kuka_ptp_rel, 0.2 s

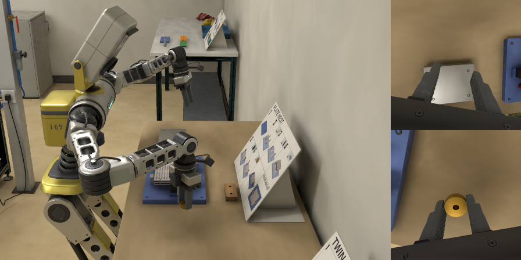R joints 75 74 -71 112 -93 95 3, 389 -344 70, 0 0 -100, 58 -82 0, 31. L joints 76 66 -49 119 -88 102 36, 404 269 190, 25 -13 -96, -27 -96 7, 47. Torso joints 380. Base. Camera 393 -1592 869, 2 92 -40, 100 -2 1

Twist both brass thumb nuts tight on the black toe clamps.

R: PTP_REL {A1 3.24, A2 -4.17, A3 2.05, A4 4.88, A5 3.05, A6 4.78, A7 0.95}
R: GRIP(20.4)
L: PTP_REL {A1 4.07, A2 -7.75, A3 -5.91, A4 2.10, A5 -0.26, A6 2.16, A7 22.73}
